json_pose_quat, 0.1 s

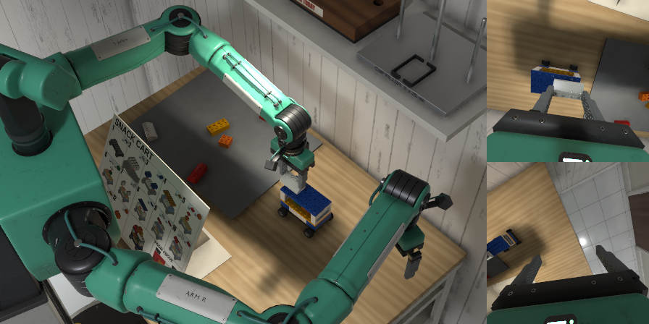R 655 -414 320, 0 0 -100, 0 -100 0, 110. L 613 -34 167, 0 0 -100, -31 95 0, 56. Base. Camera 116 -1002 1580, 22 59 -78, 90 -42 -6
{"right": {"position": [0.655, -0.414, 0.320], "rotation": [0.000, -1.000, 0.000, 0.001], "gripper": 0.110}, "left": {"position": [0.613, -0.034, 0.167], "rotation": [0.000, 0.157, -0.988, -0.001], "gripper": 0.056}, "base": [0.000, 0.000, 0.000]}

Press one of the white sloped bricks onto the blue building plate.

{"right": {"position": [0.655, -0.413, 0.321]}, "left": {"position": [0.613, -0.033, 0.152], "rotation": [-0.001, 0.157, -0.988, 0.001], "gripper": 0.046}}
